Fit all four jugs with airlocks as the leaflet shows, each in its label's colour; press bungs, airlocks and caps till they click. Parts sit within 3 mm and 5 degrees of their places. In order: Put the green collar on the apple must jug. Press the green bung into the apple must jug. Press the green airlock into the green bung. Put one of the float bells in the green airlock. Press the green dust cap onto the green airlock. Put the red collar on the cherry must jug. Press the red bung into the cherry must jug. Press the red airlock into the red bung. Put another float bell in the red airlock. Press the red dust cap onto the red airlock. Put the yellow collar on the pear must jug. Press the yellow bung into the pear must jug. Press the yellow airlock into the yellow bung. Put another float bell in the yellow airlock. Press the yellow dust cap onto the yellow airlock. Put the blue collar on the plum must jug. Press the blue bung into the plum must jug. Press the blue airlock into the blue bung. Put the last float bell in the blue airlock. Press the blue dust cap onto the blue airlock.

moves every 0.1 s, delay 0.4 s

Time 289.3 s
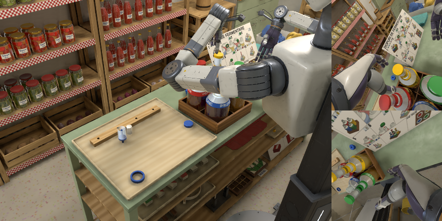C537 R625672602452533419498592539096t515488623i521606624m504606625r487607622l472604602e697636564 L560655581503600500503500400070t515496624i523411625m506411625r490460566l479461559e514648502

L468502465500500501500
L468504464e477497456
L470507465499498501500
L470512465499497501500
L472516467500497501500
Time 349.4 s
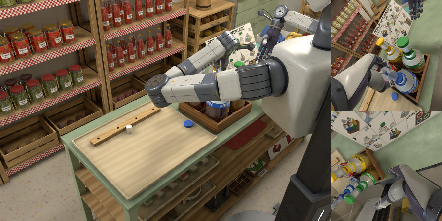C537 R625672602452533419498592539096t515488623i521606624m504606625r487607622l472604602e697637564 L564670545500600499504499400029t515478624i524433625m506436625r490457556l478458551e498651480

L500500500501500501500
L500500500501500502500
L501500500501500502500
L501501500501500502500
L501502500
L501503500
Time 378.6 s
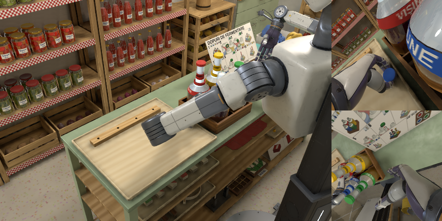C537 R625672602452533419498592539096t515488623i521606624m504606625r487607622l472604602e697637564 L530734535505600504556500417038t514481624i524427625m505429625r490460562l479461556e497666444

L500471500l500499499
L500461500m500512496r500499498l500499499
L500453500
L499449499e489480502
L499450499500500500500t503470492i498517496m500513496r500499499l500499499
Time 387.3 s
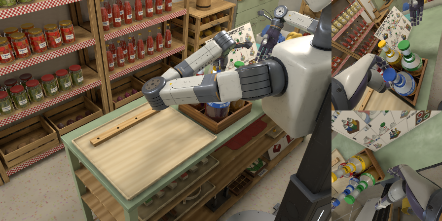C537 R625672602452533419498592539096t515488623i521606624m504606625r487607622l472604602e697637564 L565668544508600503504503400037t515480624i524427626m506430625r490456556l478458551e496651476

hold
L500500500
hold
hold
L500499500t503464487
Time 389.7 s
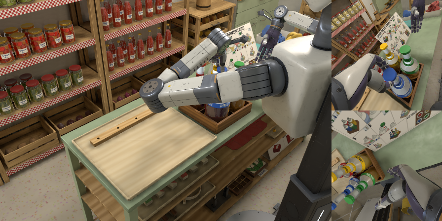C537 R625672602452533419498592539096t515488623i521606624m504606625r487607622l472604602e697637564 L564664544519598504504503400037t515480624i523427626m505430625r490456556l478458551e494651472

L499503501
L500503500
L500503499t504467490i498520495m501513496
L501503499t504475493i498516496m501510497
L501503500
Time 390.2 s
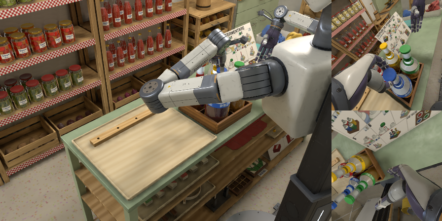C537 R625672602452533419498592539096t515488623i521606624m504606625r487607622l472604602e697637564 L564664544519598504504503400037t513480624i523427626m505430625r490456556l478458551e494651471

L500503500
L500504500
hold
hold
hold
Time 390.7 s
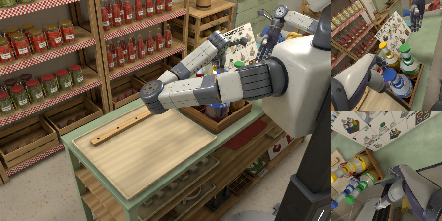C537 R625672602452533419498592539096t515488623i521606624m504606625r487607622l472604602e697637564 L564666544519598504504503400037t513480624i524427626m506429625r490456556l478458551e494652471

L500501500
hold
L500502500
L500503500
L500503500
L500502500
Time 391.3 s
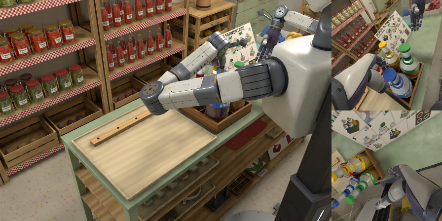C537 R625672602452533419498592539096t515488623i521606624m504606625r487607622l472604602e697637564 L564667544519598504504503400037t513481624i524427626m506429625r490456556l478458551e494652470

L500503500t504471492i498518495m500512496
Lt505467490i498520494m500514495
L500504500t505464488i497522493m500515494
L500504500
L500505500
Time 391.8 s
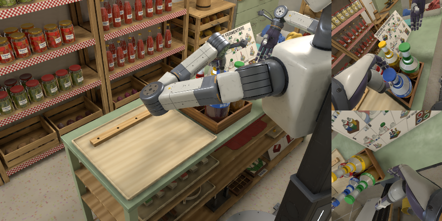C537 R625672602452533419498592539096t515488623i521606624m504606625r487607622l472604602e697637564 L565668544519598504504503400037t514480624i524427626m506429625r490456556l478458551e494653470

L500506500m500514495
hold
L499506500
L500506500
L500507499
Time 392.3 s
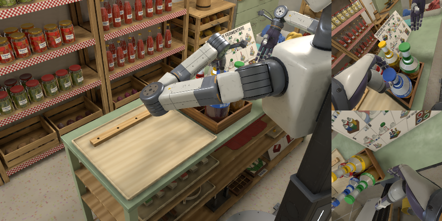C537 R625672602452534419498592539096t515488623i521606624m504606625r487607622l472604602e697637564 L565668544519598505504504400037t514480624i523428625m506430625r490456556l478458551e494653470

L500508499
hold
L500509500
hold
hold
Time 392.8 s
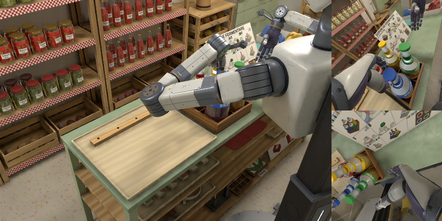C537 R625672602452534419498592539096t515488623i521606624m504606625r487607622l472604602e697637564 L564669544519598505504504400037t514480624i523428625m507430625r490456556l478458551e494653469

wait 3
L500508500
L500506500
L500505500
L500504499
L501502499
L501501500
L500500500
hold
hold
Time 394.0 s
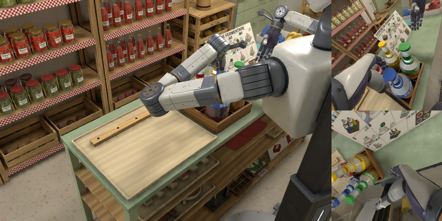C537 R625672602452533419498592539096t515488623i521606624m504606625r487607622l472604602e697637564 L564669544519598505504504400037t515480624i523428625m507430624r490456556l478458551e494653469

L500500500
hold
L500499499
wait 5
Lt506463488i498521494m499514496
hold
hold
hold
hold
L501499500
hold
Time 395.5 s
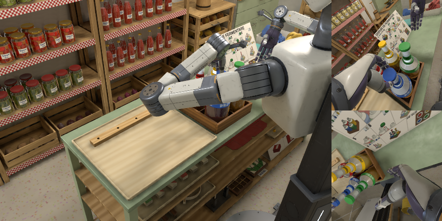C537 R625672602452533419498592539096t515488623i521606624m504606625r487607622l472604602e697637564 L564668544519598504504503400037t515480624i524428625m506430625r490456556l478458551e494653470

hold
L500499500
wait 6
Lt503481496i498511498m500507498
Lt501500500i500501500m500501500
Lt500502500i500498500m500498500
Lt500504500i500496500m500496500
Lt500509500i500490500m500489500r500501502l500501501
Lt501517499i499482499m500479499r500502506l501503503
Lt501512500i500487500m500484500r500502504l501502506
Lt500506500i500494500m500492500r500502506l500501504
Lr500501505l500500502
Lt500499500i500501500r500501505l500500502
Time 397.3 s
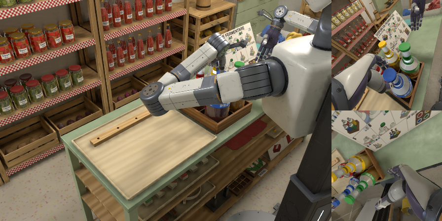C537 R625672602452533419498592539096t515488623i521606624m504606625r487607622l472604602e697637564 L564668544519598504504503400047t514485624i524423626m506425626r490457556l478458551e494653470

Lt500499500r500500502
Lr500500501
Ll500500502
hold
hold
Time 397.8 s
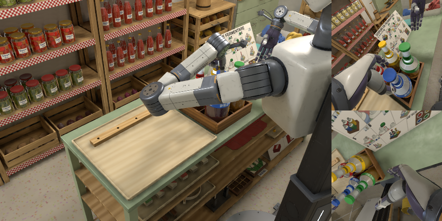C537 R625672602452533419498592539096t515488623i521606624m504606625r487607622l472604602e697637564 L564668544519598504504503400071t515497624i524411626m506410626r490460565l478460556e494653470

L500493500
L500486500l501501501
L499478499
L496475497500500501500
L488474494499500504500
L479476490498500507500
L469481485497499510500
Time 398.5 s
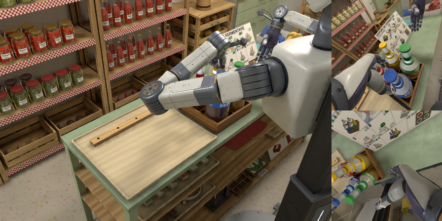C537 R625672602452533419498592539096t515488623i521606624m504606625r487607622l472604602e697637564 L564665544519598504504503400071t515496624i524411626m506410626r490460566l478461559e494652471

L463487481497499511500e486477477
L459492479498498510500
L458495478498498507500
L458498476499498504500
L459500475499497501500
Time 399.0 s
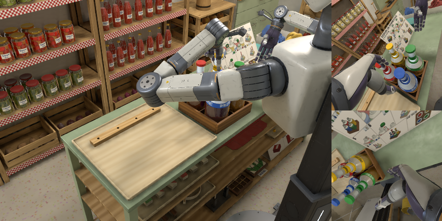C537 R625672602452533419498592539096t515488623i521606624m504606625r487607622l472604602e697637564 L556654540511599502504502400071t515496624i524411626m506410626r490460566l479461560e491643471

L459500473500497500500
L461500473500497500500
L465499475500497501500
L471499480
L478499486500498500500
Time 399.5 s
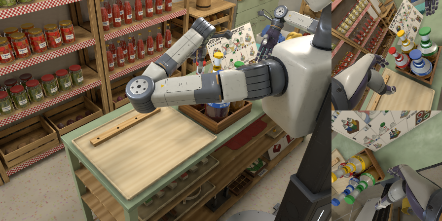C537 R625672602452533419498592539096t515488623i521606624m504606625r487607622l472604602e697637564 L535652529500600500508500400071t515496624i524411626m506410626r490460566l479461560e484635448

L484500490
L491500494
hold
L500501500
hold
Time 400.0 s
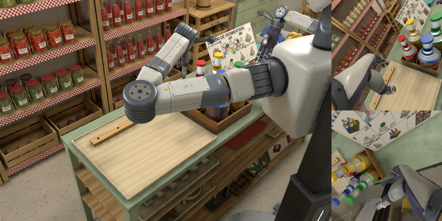C537 R625672602452533419498592539096t515488623i521606624m504606625r487607622l472604602e697637564 L518651518500600500512500401071t515496624i524411626m506410626r490460566l479461560e485621421

hold
hold
hold
hold
hold
